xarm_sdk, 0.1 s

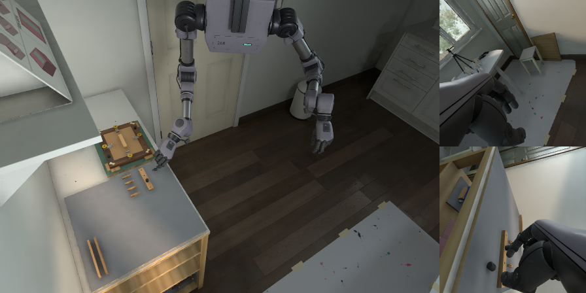R 404 -358 61, 15 -67 -73, 99 3 17, 13, tips 15 27 124, 22 66 126, 5 43 74, -11 40 66, -27 38 60. L 401 401 202, 0 -1 -100, -100 1 0, 34, tips 15 -23 124, 23 -71 125, 5 -71 125, -11 -40 66, -27 -38 60. Base. Camera 1274 -168 1142, -67 9 -73, 4 100 8
right.set_servo_cartesian([403.5, -357.9, 61.1, 167.0, 41.6, 83.3])
right.set_gripper_position(117)
right.move_thumb(15.1, 26.6, 124.4)
right.move_index(22.2, 66.3, 125.6)
right.move_middle(5.0, 43.3, 74.3)
right.move_ring(-11.3, 39.9, 65.9)
right.move_little(-27.0, 37.6, 59.8)
left.set_servo_cartesian([401.4, 401.3, 202.1, -179.7, -0.4, -90.3])
left.set_gripper_position(298)
left.move_thumb(15.2, -22.6, 124.0)
left.move_index(22.7, -71.2, 125.2)
left.move_middle(5.0, -71.3, 125.1)
left.move_ring(-11.3, -40.4, 65.5)
left.move_little(-27.1, -37.9, 59.8)
base.move(0.0, 0.0, 0.0)

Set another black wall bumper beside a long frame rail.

right.set_servo_cartesian([403.5, -357.6, 57.2, 166.5, 43.3, 88.0])
right.set_gripper_position(115)
right.move_thumb(15.2, 26.4, 124.7)
right.move_index(21.9, 66.5, 125.7)
right.move_middle(5.0, 43.3, 74.4)
right.move_ring(-11.4, 40.2, 65.4)
right.move_little(-27.2, 37.8, 59.1)
left.set_servo_cartesian([401.8, 401.2, 202.2, -179.7, -0.4, -90.3])
left.set_gripper_position(301)
left.move_thumb(15.1, -22.7, 124.0)
left.move_index(22.7, -71.3, 125.3)
left.move_middle(5.0, -71.1, 124.3)
left.move_ring(-11.4, -40.4, 65.6)
left.move_little(-27.2, -38.1, 59.3)
base.move(0.2, 0.0, 0.0)
